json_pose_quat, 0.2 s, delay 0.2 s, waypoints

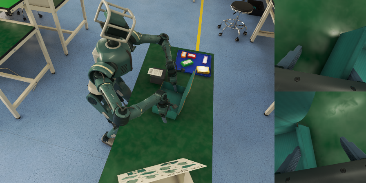R 493 -170 79, 32 5 -95, 1 -100 -5, 94. L 482 167 29, 36 0 -93, 24 -97 10, 86. Base. Camera 546 -976 1215, -21 62 -76, 93 35 3
{"right": {"position": [0.493, -0.170, 0.079], "rotation": [0.027, -0.987, -0.002, -0.161], "gripper": 0.094}, "left": {"position": [0.482, 0.167, 0.029], "rotation": [0.026, 0.974, 0.129, 0.183], "gripper": 0.086}, "base": [0.000, 0.000, 0.000]}

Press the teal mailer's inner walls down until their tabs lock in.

{"right": {"position": [0.492, -0.160, 0.077], "rotation": [0.022, -0.987, 0.000, -0.161], "gripper": 0.092}, "left": {"position": [0.482, 0.158, 0.024], "rotation": [0.022, 0.974, 0.134, 0.181], "gripper": 0.085}}
